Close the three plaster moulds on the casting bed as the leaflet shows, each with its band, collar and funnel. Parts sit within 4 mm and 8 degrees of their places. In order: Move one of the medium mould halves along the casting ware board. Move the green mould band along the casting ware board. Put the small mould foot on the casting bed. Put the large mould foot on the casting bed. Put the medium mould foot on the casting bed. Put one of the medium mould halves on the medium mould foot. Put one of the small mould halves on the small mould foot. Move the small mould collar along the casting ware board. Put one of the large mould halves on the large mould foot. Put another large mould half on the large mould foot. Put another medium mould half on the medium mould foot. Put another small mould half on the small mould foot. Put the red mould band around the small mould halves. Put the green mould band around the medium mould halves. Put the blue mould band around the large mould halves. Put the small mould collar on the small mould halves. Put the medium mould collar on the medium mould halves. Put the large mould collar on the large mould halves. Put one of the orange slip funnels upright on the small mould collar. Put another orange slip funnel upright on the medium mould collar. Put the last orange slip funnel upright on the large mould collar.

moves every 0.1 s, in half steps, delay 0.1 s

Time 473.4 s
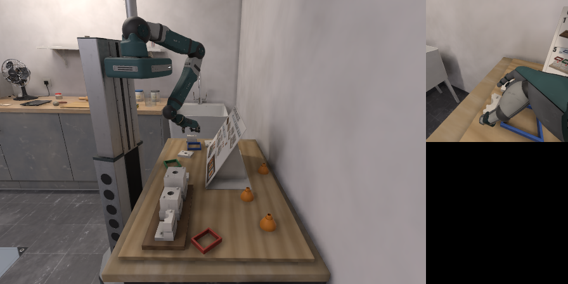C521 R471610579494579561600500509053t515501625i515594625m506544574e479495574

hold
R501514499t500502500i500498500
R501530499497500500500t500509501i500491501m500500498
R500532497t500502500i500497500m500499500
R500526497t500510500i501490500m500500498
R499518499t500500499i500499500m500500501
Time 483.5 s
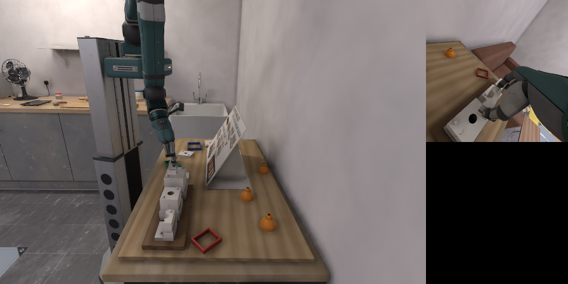C521 R467583421515599503521500402035t516512625i515579625m506545563e452443444

R478510391499514501500
R479512392500514500500
R481512399499512499500
R480514408497510500500
R483520428499506501500
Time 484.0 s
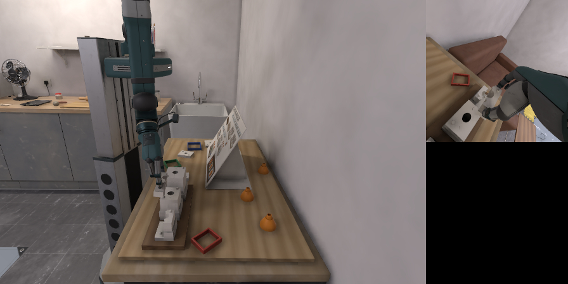C521 R462586393515599502509500400035t516512625i515579625m506545563e443447439

R487526446499504501500
R491540467
R495554483499502499500
R497560494
R499558499
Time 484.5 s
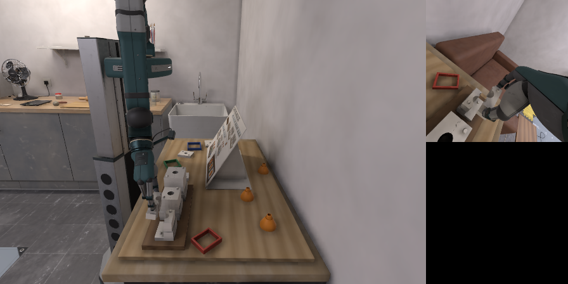C521 R460596383515599501506500400035t516512625i515579625m506545563e440459435

R499548501500500500500
R499536501
R499522501
R500512500
R500504500
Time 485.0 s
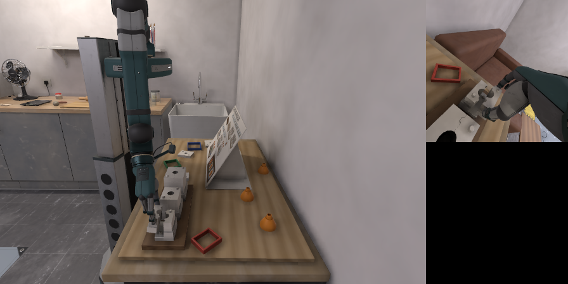C521 R460606383515599501506500400035t516512625i515579625m506545563e441470433

hold
hold
R500500500t501523496
R500502500
hold
hold
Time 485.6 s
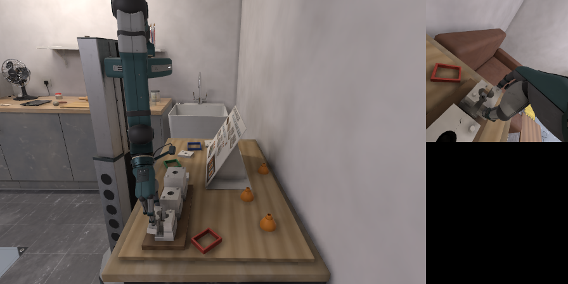C521 R460607383515599501506500400034t516512624i515579625m506545563e441470433

hold
R510502502
R521504502500500497500
R524504502500500497500
R520504500
R511504500499500499500
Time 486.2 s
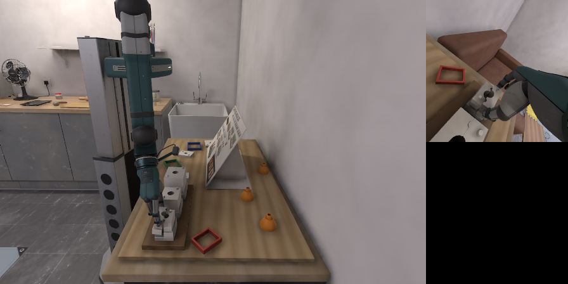C521 R464608383517599501506500400034t516512624i515579625m506545563e443472433

R506506500
R501508501500500500500
R501508501
R497508500
R496506499
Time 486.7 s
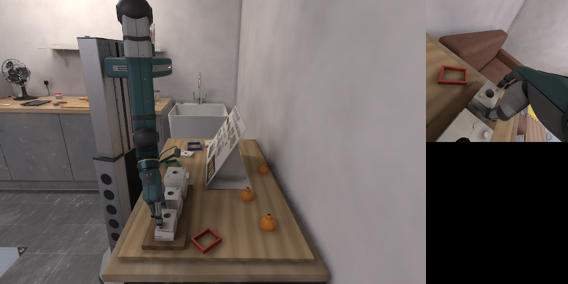C521 R465610383517599501506500400034t516512624i515579625m506545563e444474434

R496504499
hold
hold
R499496501
R497490500
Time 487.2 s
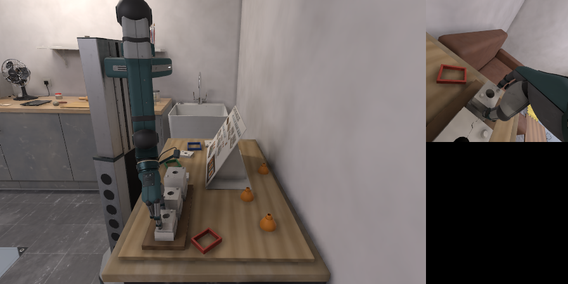C521 R464610383517599501506500400035t516512624i515579625m506545563e443474433

R496488499
R497490500500502500500
hold
hold
hold
R503500500500500500500
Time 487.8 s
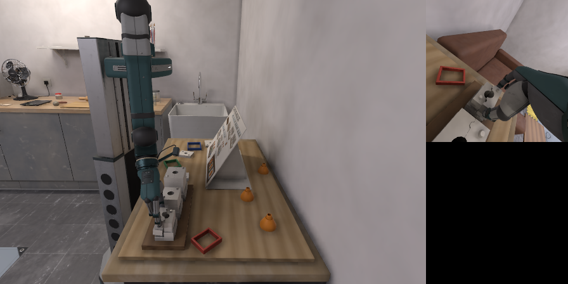C521 R464608383517598501505500400034t516512624i515579625m506545563e443472433

R506502500
R504506501
R501508501
R500510500499502499500
R497508500
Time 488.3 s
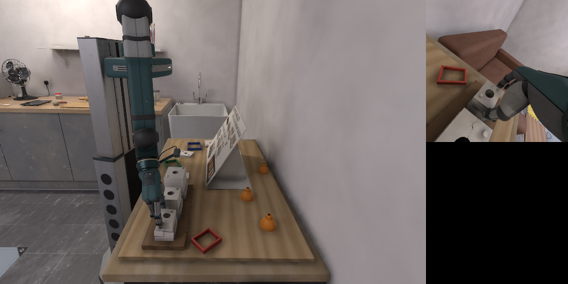C521 R464610383518598501506500400034t516512624i515579625m506545563e443473433

R497504500
R500504500
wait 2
Rt501517498i501483498
Rt500506500i500494500
Rt500499500i500501500
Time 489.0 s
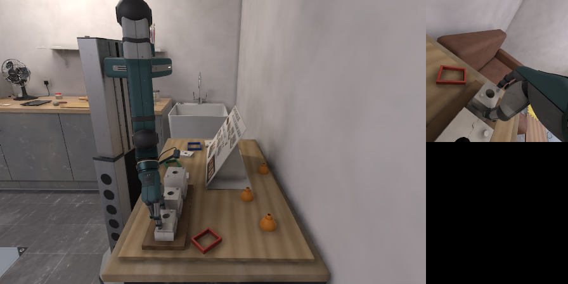C521 R464610383518598500505499400035t515512624i515579625m506545563e443475433

Rt500497500i500503500
Rt501495500i501505500
Rt501494500i501507500m500499505
Rt500496500i500505500m500498507
Rm500498508
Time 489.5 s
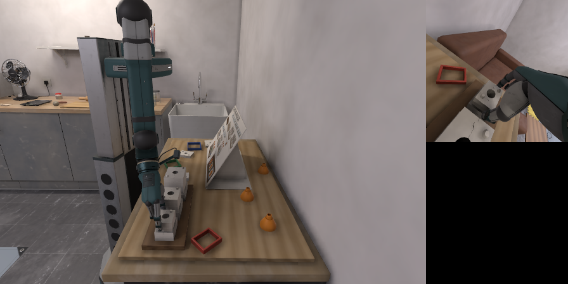C521 R464611383518598500505499400042t515507624i516585626m506544564e443475433

Rm500500506
R500498500t500501500m500501504
R500496500
R500494500
Rm500500501
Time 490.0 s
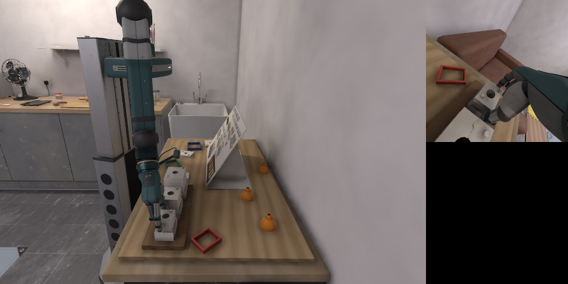C521 R464611383518598500505499400045t515506624i515588625m506544573e443475433

R500496500
R500498500
hold
hold
R500486500t500497500i500503500
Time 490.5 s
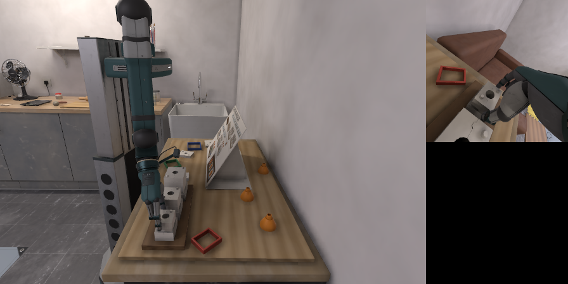C521 R464610383518598500505499400044t515506624i515588625m506544574e443474433

R500470500
R500458500
R503454500501498501500
R511464500500494503500
R521478499500490506500
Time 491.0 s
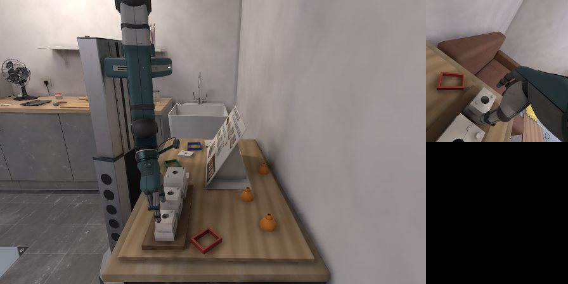C521 R464601383518598500506499400048t515503624i515591625m506544574e443466434

R534492495498484507500
R545502492498480510500
R558510491497474511500
R567516491496470513500
R569526491496468513500
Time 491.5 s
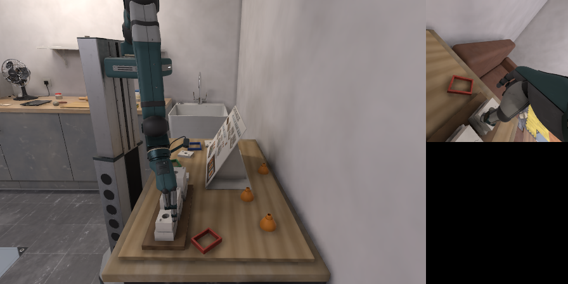C521 R475601381509600501524499403049t515503624i515591625m506544574e448466436

R567534491496470513500
R562540493496472513500
R558540494496474510500
R551536495497478508500
R541530497496482507500
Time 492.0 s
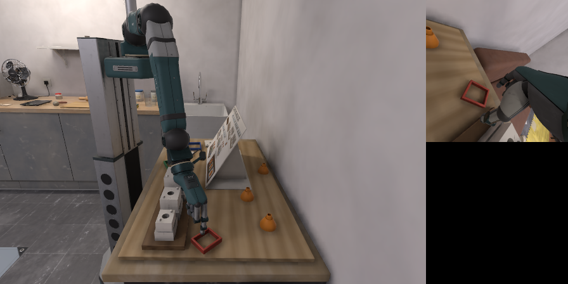C521 R491610379498600498548500412049t515503624i515591625m506544574e457478439

R528526498496488504500
R518522499497492503500
R511516500
R507512499500498500500
hold
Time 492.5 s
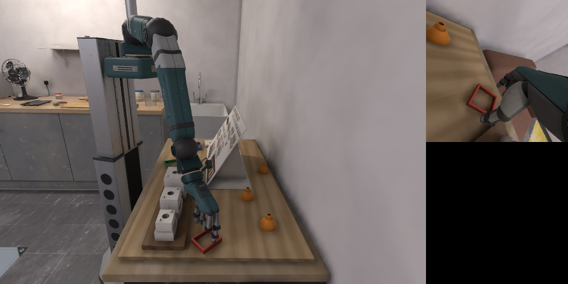C521 R497616378494600496555500417049t515503624i515591625m506544574e460487440

hold
hold
hold
R501514501
R503530500
R501534501
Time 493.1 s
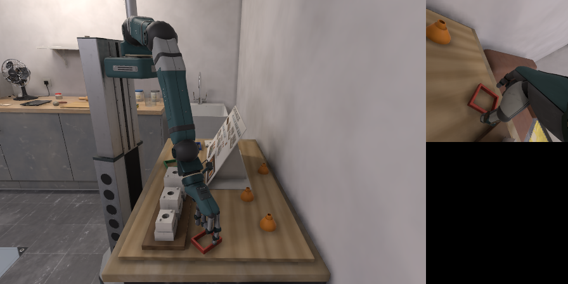C521 R497619378494600496555500417049t515503624i515591625m506544574e460489441

R500526500
R500518500
R500512500
hold
hold
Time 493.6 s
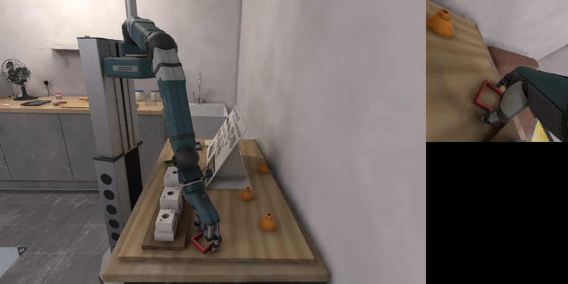C521 R497624378494600496555500417049t515503624i515591625m506544574e459496442

R500500500
hold
Rt500505500i500495500
R500502500
hold
R501502501t500504500i500495500
Rt500504500i500495500
Rt500504500i500495500
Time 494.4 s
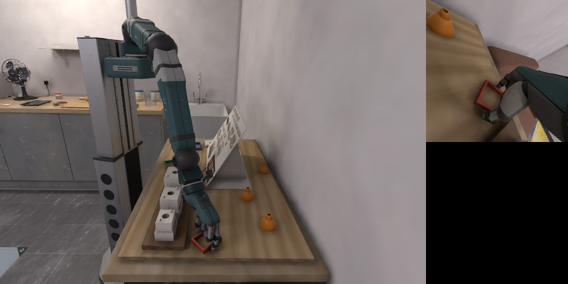C521 R497625378494600496555500417040t515509624i515584625m506544574e459497442

Rt500504500i500495500
Rt500502500i500497500
Rt501506500i501494500m500500498
Rt501510499i501490499m500500497
Rm500500497
R500500500499498501500i500490499m500500497
R500500500496494504500t500508500i500492500m500500497
R501502501494488508500t500506500i500494500m500500497
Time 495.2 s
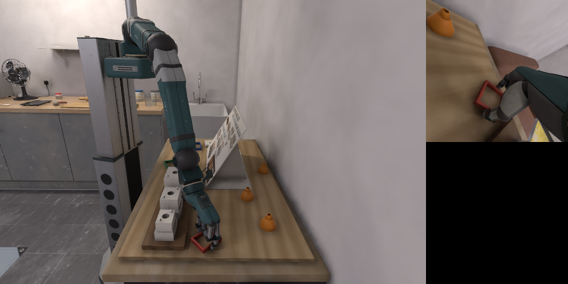C521 R497625378494600496556500417036t515511624i515581625m506544571e459497442

R503502503491480511500t500505500i501495500m500500497
R503502503488476514500t500504500m500500497
R503502503487474515500i501496500m500500499
R501502504484472515500t499504500
R503502506484472515500t499503500m500500501
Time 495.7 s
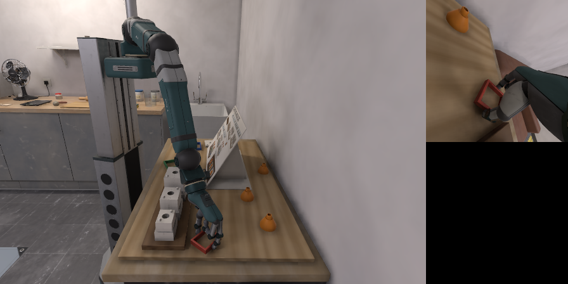C521 R497625378486598486570500428037t515510624i515581626m506544566e460497443

R503502506483472514500i500497500m500500502
R501502504480472514500
R501502504480474514500t500503500
R500502506479476512500m500500501
R500502506480478511500
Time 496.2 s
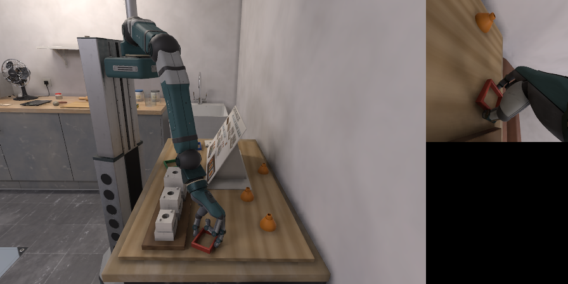C521 R498625378479591465586500448037t515510624i515581626m506544569e462497444

R501502504481482510500m500500501
R500502503483484508500
R500502503486488505500
R500502503490492504500
R499502501493494504500
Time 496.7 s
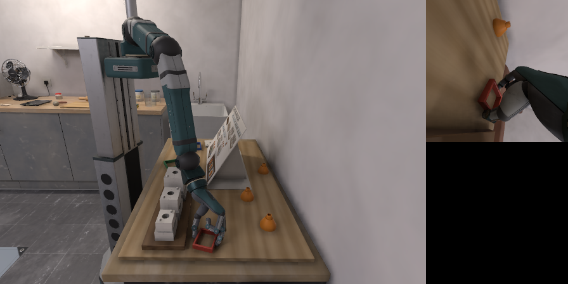C521 R498625379479582447593500463037t515510624i515581626m506544570e462499444

R499502501494496503500
R500500500
hold
R500500500
hold
Rt501502500i500498500
Rt500501500i500499500
Rt500499500i500501500
Rt500497500i500503500
Rt500495500i500505500
Rt500487500i500514500m500500502
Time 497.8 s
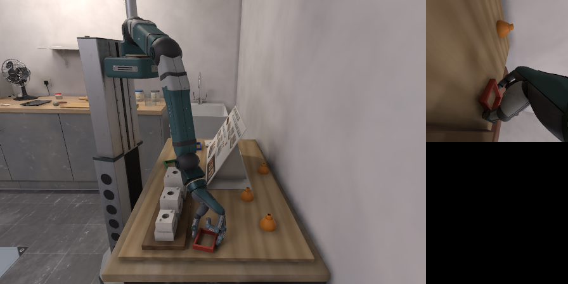C521 R498625379479580444594500466039t515509624i515583626m506544570e462499445

Rt500489500m500500503
Rm500500504
R500498500t501498500
R500484500
R500468500
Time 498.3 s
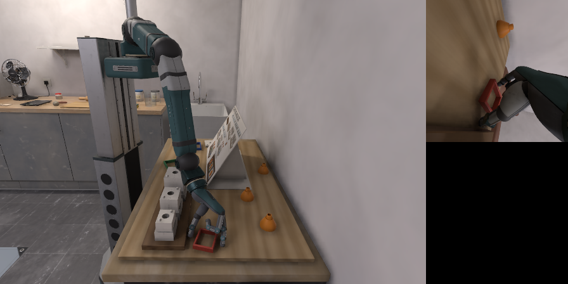C521 R498625379479580444594500466058t515497624i515597626m506544573e462499445

R500462500503502497500
R501466499504506493500
R500476497507512487500
R501486496510516485500
R501492496515522480500
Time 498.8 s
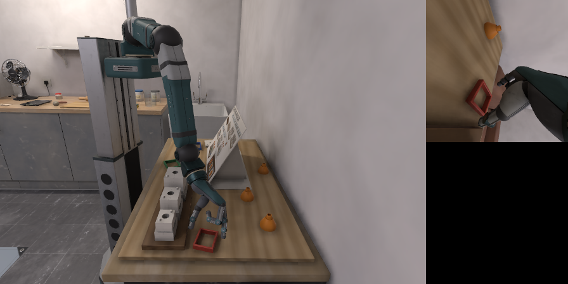C521 R498617379481582447592497461058t515497625i515597626m506544574e463491443

R501490496516524479500
R501488496516526476500
R501490496516526476500
R500492497516526476500
R501492496516528476500
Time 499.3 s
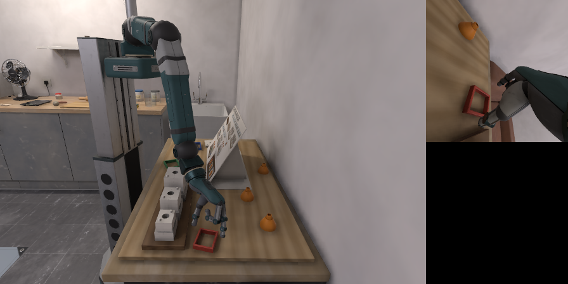C521 R499615378488592462580486441058t515497625i515597626m506544574e462488442

R501494496516528476500
R501496496516528476500
R499498496516528476500
R499498496515526475500
R500500497513526476500
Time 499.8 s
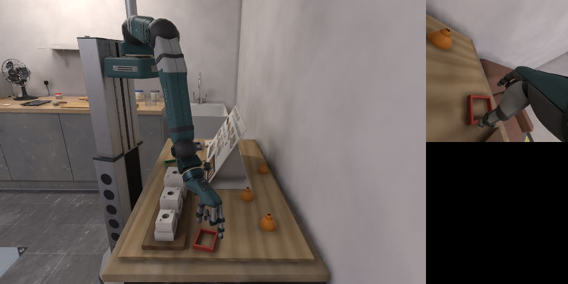C521 R499614378502598478558481421058t515497625i515597626m506544574e461487441

R500500497516526476500
R500500497516528476500
R500502497515528475500
R500502497513526476500
R500502497515526478500
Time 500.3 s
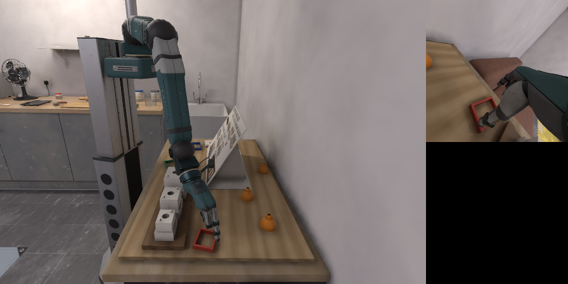C521 R500614378520597489532483407058t515497625i515597626m506544574e460488441

R499502499516528476500
R499504499515528475500
R499504499513526476500
R499504499513524479500
R499502499512520483500
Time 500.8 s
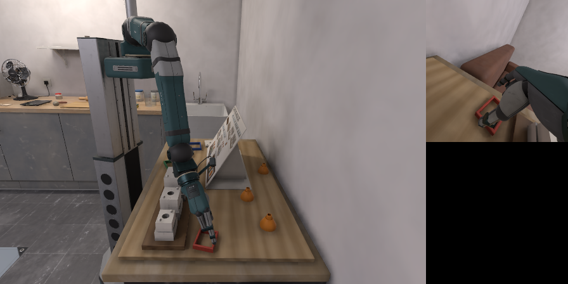C521 R501615377539592494505491401058t515497625i515597626m506544574e459490441

R499502499509516486500
R499504499506512489500
R499506499503510492500
R500508500503506494500
R500510500
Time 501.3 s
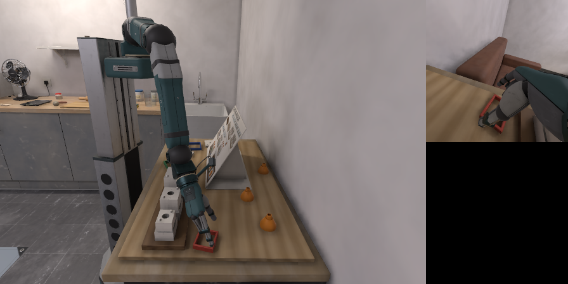C521 R501615377549587494491499400058t515497625i515597626m506544574e458491441

R499508501
hold
R500500500
hold
R500502500
R500514500
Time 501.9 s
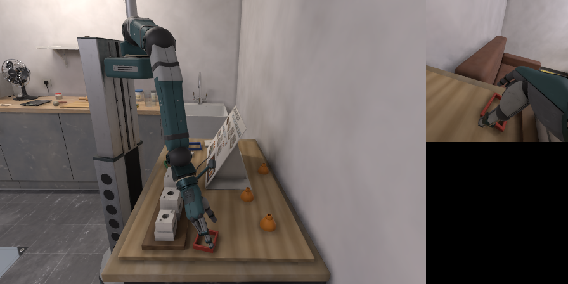C521 R501617377550587495490500401058t515497625i515597626m506544574e458493441

R499528499
R497532500
R497526500
R500518500
R500512500
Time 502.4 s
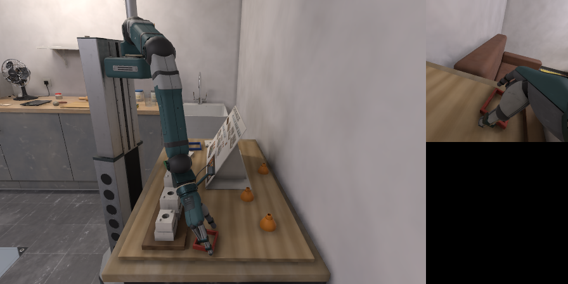C521 R501623377550587495490500401058t515497625i515597626m506544574e458499442

hold
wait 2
R500502500t500504500i500497500
R503504500
Rt500504500i500497500
Rt500504500i500497500
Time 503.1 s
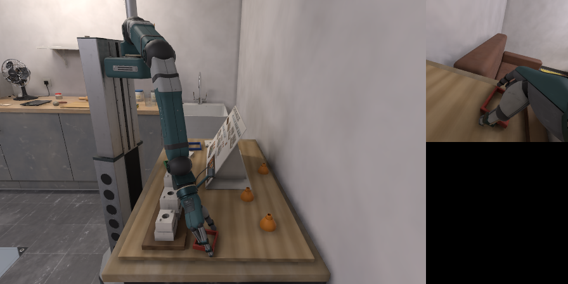C521 R501625377550587495490500401054t515500625i515594626m506544574e457502443

Rt500504500
Ri500497500
Rt500504500i500497500
hold
Rt500504500i500497500
Rt500502500i500499500
Rt500505500i500495500m500500498
Rt500509500i500491500m500500497
Rm500500497
Rt500511500i500490500m500500497
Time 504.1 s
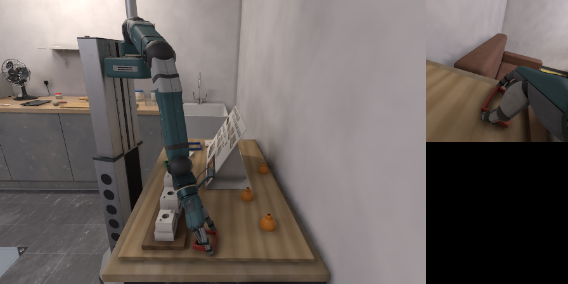C521 R501625377550587495490500401045t515506625i515589626m506544571e457502443

Ri501490500m500500497
Rt501511500m500500497
Rm500500497
Rt501510500i501491500m500500497
R500500500501494507500t500508500i500493500m500500497
R503500500501488513500t500506500i500495500m500500497
R504498501501482518500t500505500i500496500m500501499
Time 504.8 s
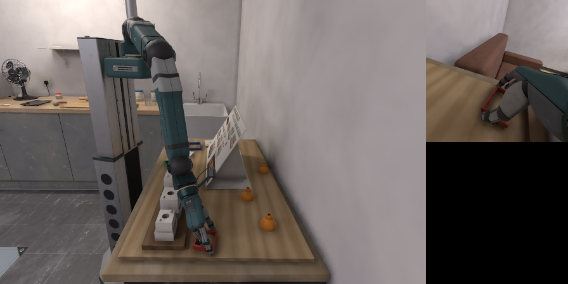C521 R501625377547588496492500400045t515506625i515589625m506544565e457501443

R504498504500476523500t500504500m500500501
R504498504500474525500i500496500m500500502
R506498503498474524500t500503500m500500503
R504498504498476521500i500497500
R504498504498478518500m500500502
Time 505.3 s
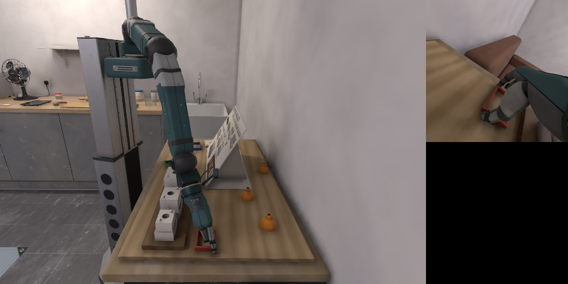C521 R502625378528596504514500401045t515506624i515589625m506544567e459499442

R503498503497482514500t500503500
R503500503498486510500m500500502
R501500501498490507500
R501500501499494504500
hold
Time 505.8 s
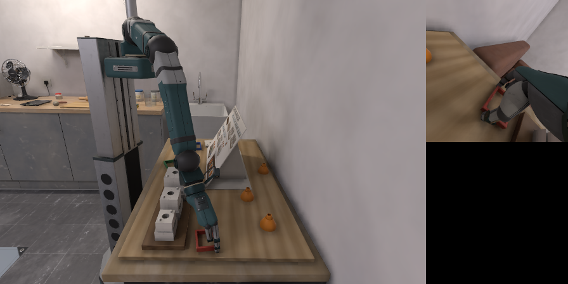C521 R502625379517598505527500404046t515506624i515589625m506544569e459498443

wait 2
Rt500511500i500489501
Rt501523498i501478499m500500499
Rt502535495i503466496m500500497
Rt502536494i503465495
Ri503464494m500500497
